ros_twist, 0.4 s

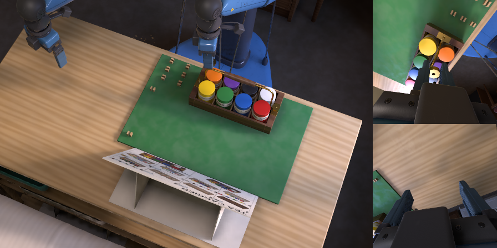R 602 -302 233, 0 0 -100, -20 -98 0, 94. L 378 120 199, 11 11 -99, -93 -34 -14, 22. Base. Camera 1191 489 1614, -38 -21 -90, -48 88 0

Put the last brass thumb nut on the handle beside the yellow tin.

right_twist: {linear: {x: 0.000, y: 0.000, z: 0.000}, angular: {x: 0.00, y: 0.00, z: 0.00}}
right_gripper: {position: 0.094}
left_twist: {linear: {x: 0.021, y: -0.098, z: -0.136}, angular: {x: 0.15, y: 0.26, z: -0.52}}
left_gripper: {position: 0.016}
cmd_vel: {linear: {x: 0.000, y: 0.000}, angular: {z: 0.000}}
